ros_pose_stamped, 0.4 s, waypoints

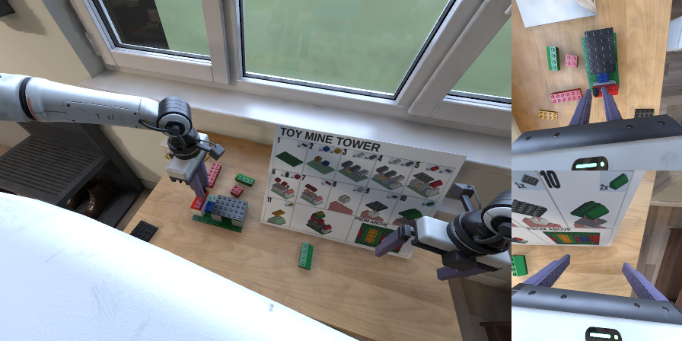R 398 -271 67, 0 0 -100, 0 -100 0, 128. L 385 298 82, 0 0 -100, -99 -13 0, 25. Base. Head 22 52. Camera 140 28 592, 57 23 -79, 38 -93 0
right_pose: {position: {x: 0.3984, y: -0.2713, z: 0.0668}, orientation: {x: -1.000, y: 0.000, z: 0.000, w: 0.001}}
right_gripper: {position: 0.1280}
left_pose: {position: {x: 0.3847, y: 0.2985, z: 0.0824}, orientation: {x: -0.751, y: 0.661, z: -0.001, w: 0.001}}
left_gripper: {position: 0.0254}
base: {forward: 0.0000, left: 0.0000, turn_left: 0.000}
head: {pan: 0.385, tilt: 0.909}

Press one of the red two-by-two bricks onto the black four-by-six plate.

right_pose: {position: {x: 0.3984, y: -0.2713, z: 0.0667}, orientation: {x: -1.000, y: 0.000, z: 0.000, w: 0.001}}
left_pose: {position: {x: 0.3899, y: 0.2937, z: 0.1102}, orientation: {x: -0.773, y: 0.635, z: -0.001, w: -0.001}}
base: {forward: 0.0001, left: -0.0001, turn_left: -0.001}
